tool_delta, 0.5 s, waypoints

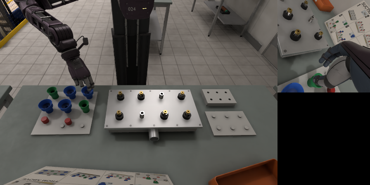R -194 449 444, 1 100 0, 61 0 -80, 29, tips 13 19 105, 20 60 105, 5 60 105, -8 34 55, -18 33 50. Base. Camera 583, 2 74 67, 100 -3 0

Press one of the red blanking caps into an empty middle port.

R403525525501500472507t500497500i500503500m500504500r500500500l501500499 B500500500
